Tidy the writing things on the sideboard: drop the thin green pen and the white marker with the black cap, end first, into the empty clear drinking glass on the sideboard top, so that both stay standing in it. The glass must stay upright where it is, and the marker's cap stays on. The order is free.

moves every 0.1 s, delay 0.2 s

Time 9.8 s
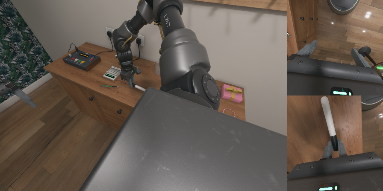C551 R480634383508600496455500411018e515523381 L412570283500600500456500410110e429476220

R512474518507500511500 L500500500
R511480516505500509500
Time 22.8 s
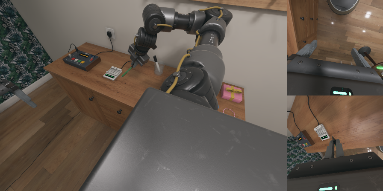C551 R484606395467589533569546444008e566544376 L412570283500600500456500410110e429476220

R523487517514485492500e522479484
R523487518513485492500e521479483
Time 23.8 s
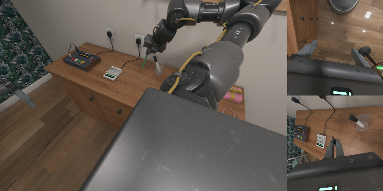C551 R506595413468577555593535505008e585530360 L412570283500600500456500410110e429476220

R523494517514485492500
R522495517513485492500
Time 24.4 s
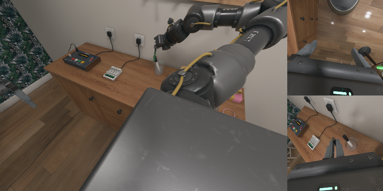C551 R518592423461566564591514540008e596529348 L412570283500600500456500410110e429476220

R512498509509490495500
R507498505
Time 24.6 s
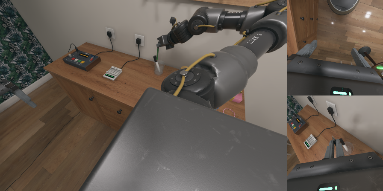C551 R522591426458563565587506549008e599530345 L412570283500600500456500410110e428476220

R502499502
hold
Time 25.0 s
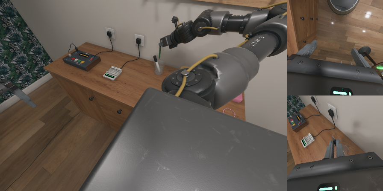C551 R525591428456560566583500555008e601532342 L412569283500600500456500410110e429476220

R499509499501500501500
R497520498502500502500
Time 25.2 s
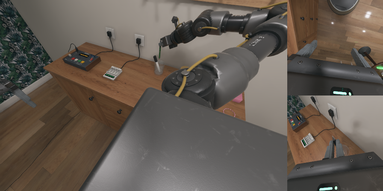C551 R525591428456561566583500555008e601532342 L412569283500600500456500410110e429476220

R497530498
R498535499
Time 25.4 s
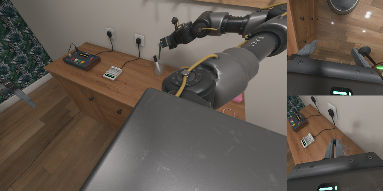C551 R524593428456560567584500555008e601533343 L412569283500600500456500410110e429476220

R500538500
R501538500e498519507
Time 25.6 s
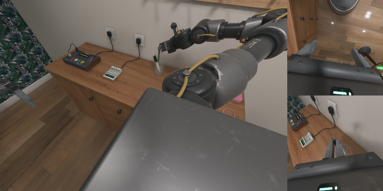C551 R524599428455559568583501555008e602536343 L412569283500600500456500410110e429476220

R501536500
R500533499
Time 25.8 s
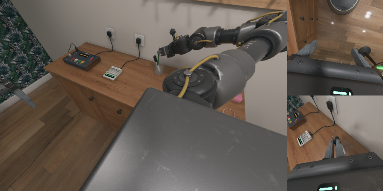C551 R524606428455559567583501555008e601539345 L412569283500600500456500410110e429476219

R500527499
R500520499500500501500
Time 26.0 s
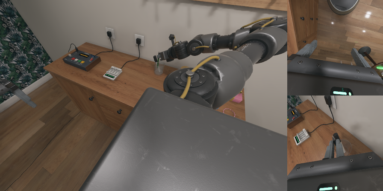C551 R524613428455559567583501555008e601543346 L412570283500600500456500410110e429476220

R500513500
R500509500
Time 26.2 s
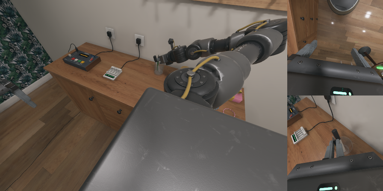C551 R524618428455558567583501555008e599545348 L412570283500600500456500410110e429476219

R500505499
hold
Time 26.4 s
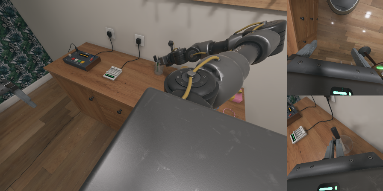C551 R524621428455558567583501555008e599546349 L412570283500600500456500410110e429476220

hold
hold
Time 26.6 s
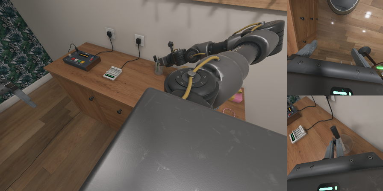C551 R524622428455558567583501555008e599547349 L412570283500600500456500410110e429476220

hold
R500500500500500500518
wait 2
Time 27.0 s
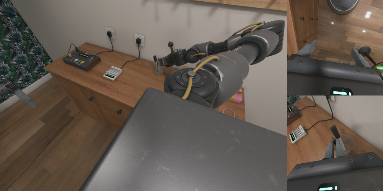C551 R524622428455558567583501555008e599547349 L412570283500600500456500410110e429476220

hold
R500498499
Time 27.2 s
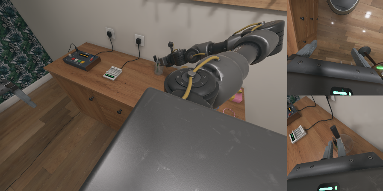C551 R524622428455558567583501555022e599547349 L412570283500600500456500410110e429476220

R503491495
R507482489
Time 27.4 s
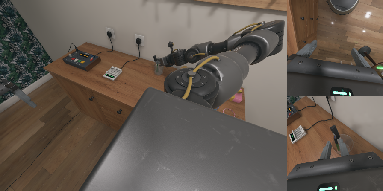C551 R524622428455558567583501555026e599547349 L412570283500600500456500410110e429476220

R512470482e517485474
R515461477500500500540e518479469
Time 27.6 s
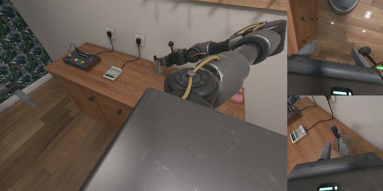C551 R525620427455558567583501555026e599546348 L412570283500600500456500410110e429476219

R516454476500500500540e517475466
R514453478500499499540
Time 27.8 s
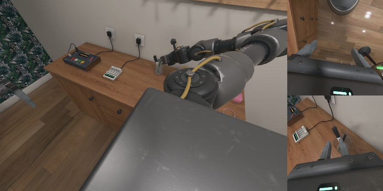C551 R526616424455558567583501555026e602543344 L412570283500600500456500410110e429476219

R511459483500499500540
R507468488500500500540
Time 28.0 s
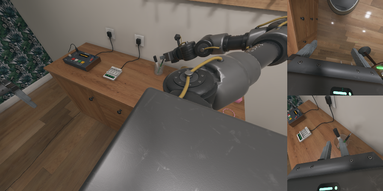C551 R530606419455558568584501555026e606539338 L412570283500600500456500410110e428476220

R504482493500500500540
R502492497500500500540
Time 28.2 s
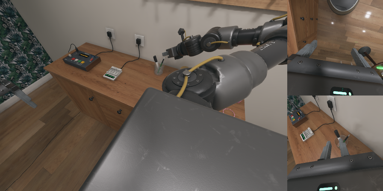C551 R532598416455558567583501555027e608533332 L412570283500600500456500410110e428476220

R500499500500500500540
R500500501500500500540
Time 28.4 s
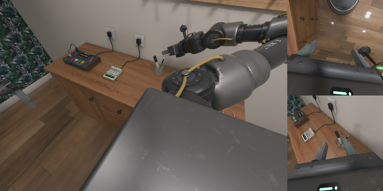C551 R533595414455558567583500555056e608530329 L412570283500600500456500410110e428476220

R500500500500500500540
R500500500500500500527
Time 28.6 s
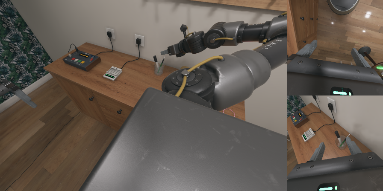C551 R533595414455558567583501555076e608530329 L412570283500600500456500410110e428476220

hold
hold
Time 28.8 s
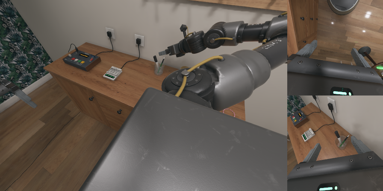C551 R533595414455558567583501555105e608530329 L412570283500600500456500410110e428476220

hold
hold
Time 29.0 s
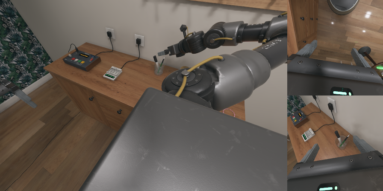C551 R533595414455558567583501555110e608530329 L412570283500600500456500410110e428476220

hold
hold
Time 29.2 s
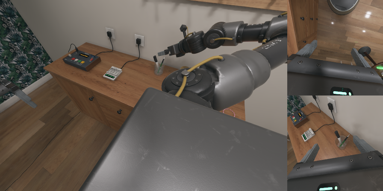C551 R533595414455559567583501555110e608530329 L412570283500600500456500410110e428476220

hold
hold
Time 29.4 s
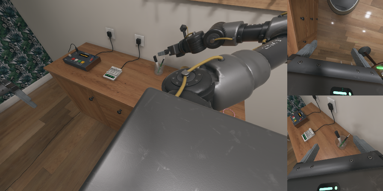C551 R533595414455558567583501555110e608530329 L412570283500600500456500410110e428476220

hold
hold
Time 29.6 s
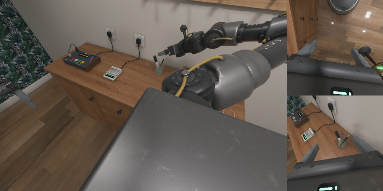C551 R533595414455558567583501555110e608530329 L412570283500600500456500410110e428476220

done
